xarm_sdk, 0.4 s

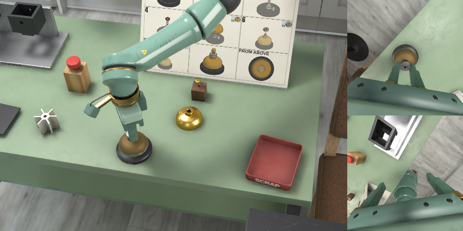R 469 -105 254, 0 0 -100, 0 -100 0, 110. L 544 438 73, 0 0 -100, -20 -98 0, 25. Base. Camera 852 1260 1114, -30 -58 -75, -85 52 -6
right.set_servo_cartesian([469.1, -105.0, 254.2, 180.0, 0.1, 0.0])
right.set_gripper_position(850)
left.set_servo_cartesian([544.2, 438.1, 73.2, -179.9, 0.1, -11.8])
left.set_gripper_position(194)
base.move(0.0, 0.0, 0.0)

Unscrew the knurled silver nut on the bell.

right.set_servo_cartesian([468.9, -104.9, 254.2, 180.0, 0.1, 0.0])
left.set_servo_cartesian([544.6, 438.1, 71.7, -179.9, 0.1, 11.5])
left.set_gripper_position(0)
base.move(0.0, 0.1, 0.0)
